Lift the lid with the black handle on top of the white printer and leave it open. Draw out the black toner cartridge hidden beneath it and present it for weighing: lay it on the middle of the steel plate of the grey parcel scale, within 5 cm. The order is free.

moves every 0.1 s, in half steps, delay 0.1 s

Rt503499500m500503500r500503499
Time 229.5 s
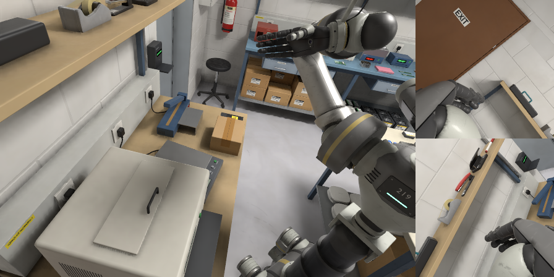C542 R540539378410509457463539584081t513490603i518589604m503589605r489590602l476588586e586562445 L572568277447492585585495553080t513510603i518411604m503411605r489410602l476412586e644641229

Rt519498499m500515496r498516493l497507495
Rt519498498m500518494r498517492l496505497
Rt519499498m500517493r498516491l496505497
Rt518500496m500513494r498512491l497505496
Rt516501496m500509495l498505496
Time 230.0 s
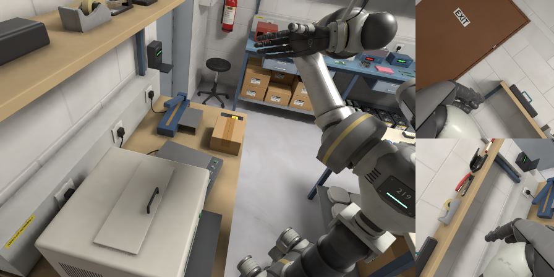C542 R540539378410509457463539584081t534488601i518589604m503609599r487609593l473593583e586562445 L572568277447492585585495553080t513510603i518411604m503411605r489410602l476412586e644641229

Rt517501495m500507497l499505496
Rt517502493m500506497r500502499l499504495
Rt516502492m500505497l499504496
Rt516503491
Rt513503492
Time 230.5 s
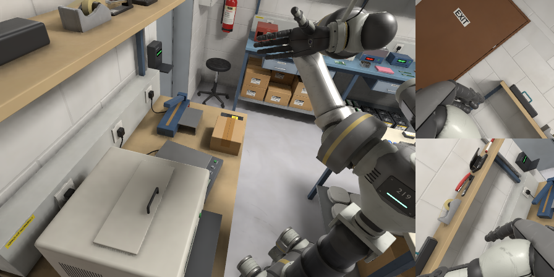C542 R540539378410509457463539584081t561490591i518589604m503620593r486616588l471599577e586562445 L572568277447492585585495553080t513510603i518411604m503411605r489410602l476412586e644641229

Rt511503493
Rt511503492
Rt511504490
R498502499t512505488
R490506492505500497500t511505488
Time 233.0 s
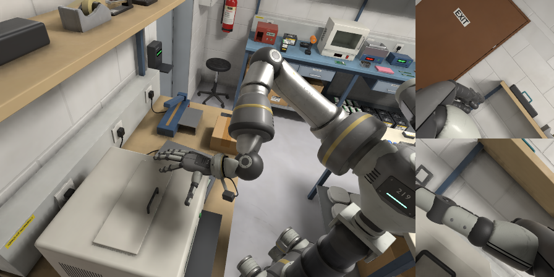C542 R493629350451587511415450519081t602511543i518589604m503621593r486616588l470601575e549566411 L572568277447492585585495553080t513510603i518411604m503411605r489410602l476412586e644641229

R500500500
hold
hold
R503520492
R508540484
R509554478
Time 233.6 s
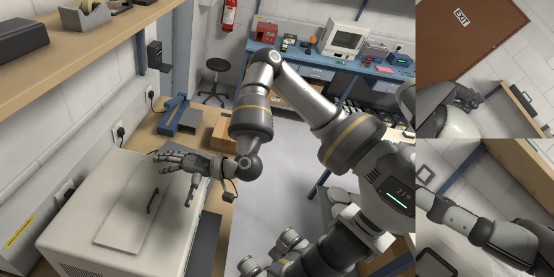C542 R494631350451587511415450518081t602511543i518589604m503621593r486616588l470601575e548567409 L572568277447492585585495553080t513510603i518411604m503411605r489410602l476412586e644641229

R508560475
R504566476
R499566479e474534458
R485558487
R473548498
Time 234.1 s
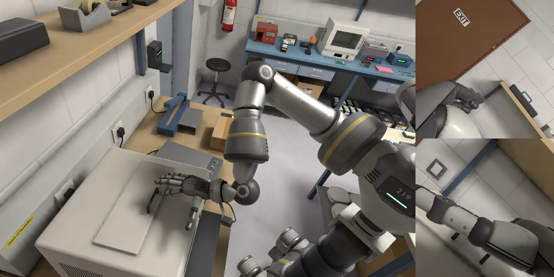C542 R495648343451587511415450518081t602511543i518589604m503621593r486616588l470601575e542573397 L572568277447492585585495553080t513510603i518411604m503411605r489410602l476412586e644641229

R471536505
R475522504
R484506503
R491494501
R491482503499500497500
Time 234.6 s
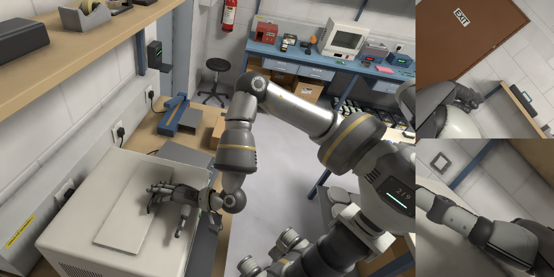C542 R489656344451587511415450518081t602511543i518589604m503621593r486616588l470601575e539578394 L572568277447492585585495553080t513510603i518411604m503411605r489410602l476412586e644641229

R489472503498498493500
R486462504499500491500
R482456504497500489500
R473450504498500487500e515482532
R466448508498500487500e514484528
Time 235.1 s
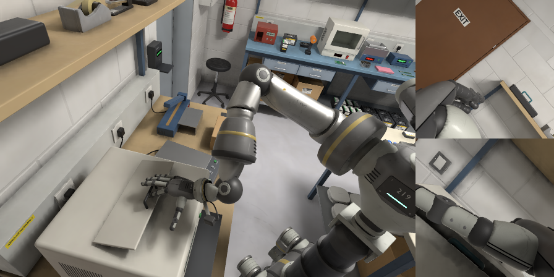C542 R485648344457590509412456519080t602511543i518588605m503621593r486616588l470601575e542573399 L572568277447492585585495553080t513510603i518411604m503411605r489410602l476412586e644641229

R459452510496500486500
R453458510497500484500
R448464510497500484500
R446468512496500486500
R444476511496500486500
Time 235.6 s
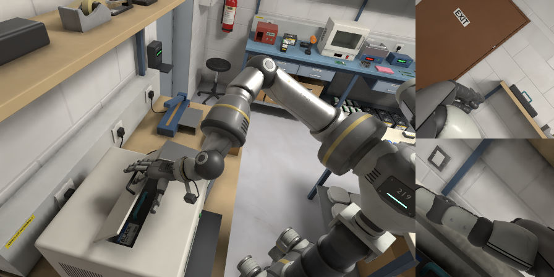C542 R474636347470595506407470520081t602511543i518588605m503621593r486616588l470601575e545570404 L572568277447492585585495553080t513510603i518411604m503411605r489410602l476412586e644641229

R444486511496500486500
R449494508498500487500
R455498508497500489500
R461502508499500491500
R468506508499500491500
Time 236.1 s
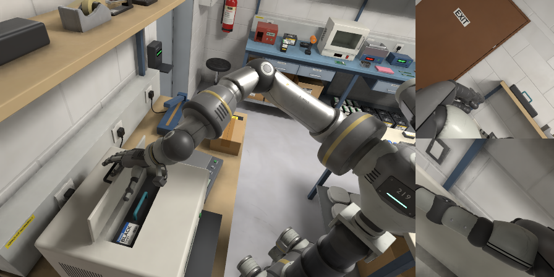C542 R460632350483598503404483521081t602511543i518588605m503621593r486616588l470601575e543572400 L572568277447492585585495553080t513510603i518411604m503411605r489410602l476412586e644641229

R477508505
R484508503499500496500
R491504503
R495496503
R499484502501500503500
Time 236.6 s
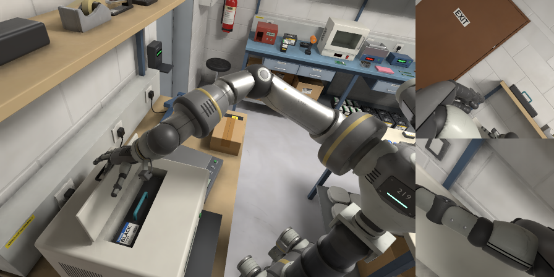C542 R455632351488599502403488520079t602511543i518584606m503621593r486616588l470601575e541574397 L572568277447492585585495553080t513510603i518411604m503411605r489410602l476412586e644641229

R502468501502502507500e506490508
R504454499502502513500
R509454499503500516500
R518464496503500516500
R523474495502500513500
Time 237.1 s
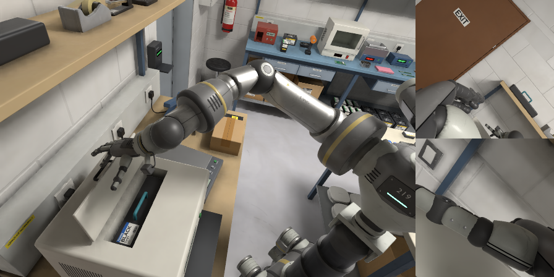C542 R456624351481598504404481521081t602511543i518589604m503621593r486616588l470601575e543571399 L572568277447492585585495553080t513510603i518411604m503411605r489410602l476412586e644641229

R516486497501500509500
hold
hold
hold
hold
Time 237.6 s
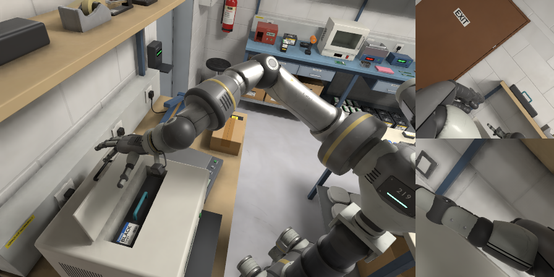C542 R458620350474596505406474520081t602511543i518589604m503621593r486616588l470601575e545568401 L572568277447492585585495553080t513510603i518411604m503411605r489410602l476412586e644641229

R521500492501494498500t495494513i500498501m500480511r503479512l504493507
R541502484499486496500t478485535i500495501m500463513r503469514l506484513
R550518483499484496500t455483549i500492501m500464510r502470511l506482513
R549536485499486496500t432492546i500491501m500475503r501480503l503485509
R533554488499490496500t431504528i500490500r500487500l501492504e495518515
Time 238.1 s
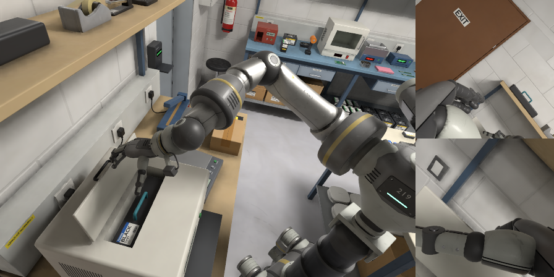C542 R466622347476597503404476513076t581497577i518583605m503588605r489587602l476587586e547567404 L572568277447492585585495553080t513510603i518411604m503411605r489410602l476412586e644641229

R515564494t454508511i500490500m500491500r500489500l501494503e488526504
R505558497t479507502i500490500m500491500r500490500l501494502
R503544499t494506500i500491500m500490500r500489500l501491501
R503524499t498508500i500490500m500489500r500489500l501490501
Rt499509500i500490500m500489500r500490500l500490500
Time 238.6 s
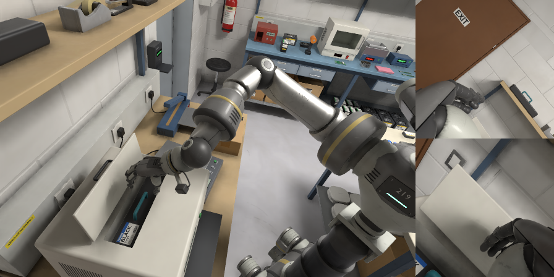C542 R470637345478598502403478509054t513502605i518568606m503570606r489568602l477573592e544572406 L572568277447492585585495553080t513510603i518411604m503411605r489410602l476412586e644641229

Rt500509500i500494500m500494500r500495500l500494500
Rt500508499i500496499m500494499r500497500l500496500
Rt500509499l500496500
Rt500502499i500497499
Rt501513497i500492498m500495499
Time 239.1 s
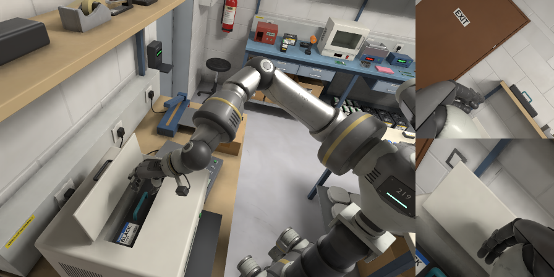C542 R471637345478598502403478509030t512516604i518558605m503559605r489559602l477562592e544572405 L572568277447492585585495553080t513510603i518411604m503411605r489410602l476412586e644641229

Rt500501500i500500501m500500501
Rt500501501i500502501m500501501
R497516503t501511498i500496499m500498499
R492538506t500500501i500502500m500501500
R487556508
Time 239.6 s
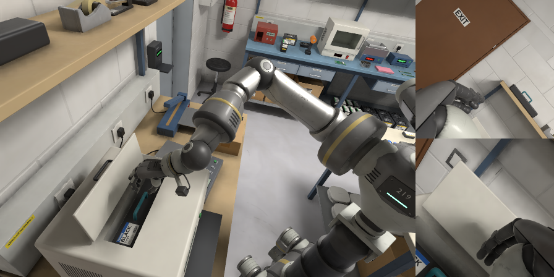C542 R470639346478597502403478509021t513522604i518555605m503557605r489559602l477560592e544572405 L572568277447492585585495553080t513510603i518411604m503411605r489410602l476412586e644641229

R483566507
R484566505
R486562504e485534489
R489550503
R493538502
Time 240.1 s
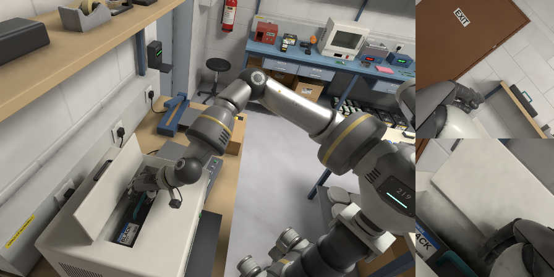C542 R466655347478598502403478509024t513521605i518558605m503558605r489558602l477560592e540580402 L572568277447492585585495553080t513510603i518411604m503411605r489410602l476412586e644641229

R496520501
hold
hold
hold
Rt500504500i500498500m500498500r500498500l500498500
Rt500506500i500495500m500496500r500495500l500495500
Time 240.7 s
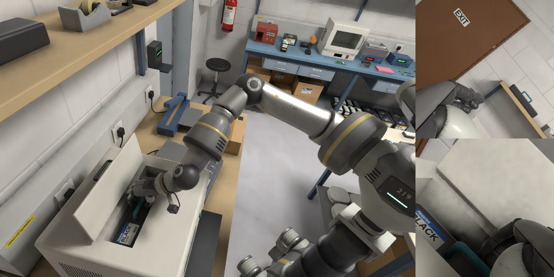C542 R465660348478597502403478509024t513521605i518558605m503556605r489558602l477560592e539583400 L572568277447492585585495553080t513510603i518411604m503411605r489410602l476412586e644641229

Rt500506500m500495500
R500502500t500506500i500495500m500495500r500495500l500495500
Rt500506500i500495500m500495500r500495500l500494500
Rt500506500i500495500m500495500r500495500l500494500
Rt500506500i500495500m500495500r500495500l500494500
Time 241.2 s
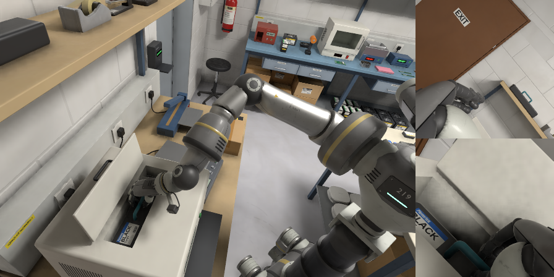C542 R465661348478598502403478509008t513529605i518550605m503549605r489551602l476552592e539583400 L572568277447492585585495553080t513510603i518411604m503411605r489410602l476412586e644641229

Rt500500499i500495500m500495500r500495500l500494500
Rt500500499i500495500m500495500r500495500l500494500
Rt500504499i500496500m500499500r500494500
R500496500t501517495i499495497m500498498r500495500l501497500
R500484500t504531486i499487493m501495496
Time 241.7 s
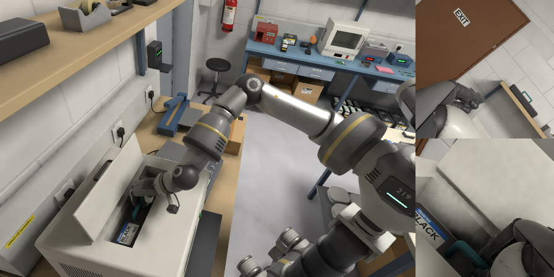C542 R465661348478598502403478509001t512530605i518544606m503543605r489543602l476544592e539583400 L572568277447492585585495553080t513510603i518411604m503411605r489410602l476412586e644641229

R500468500t506541473i499480487m501491494r501494497
R501448498t506538475r502492496l501496499
R503430499l501495498
R501420498t505534477
R501416498i499481490m499494497r501494497l502497498e516472516
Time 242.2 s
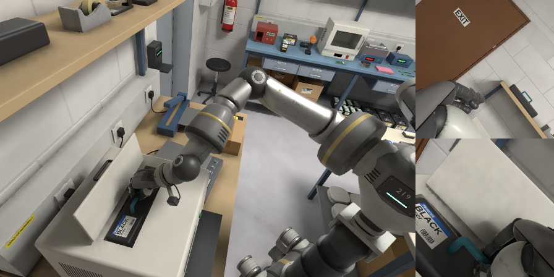C542 R465650348478598502403478508000t514536604i517543604m505541603r490541602l476543592e541578402 L572568277447492585585495553080t513510603i518411604m503411605r489410602l476412586e644641229

R507416498
R513420498
R518432497
R518452496t504533478i498479488
R511474497
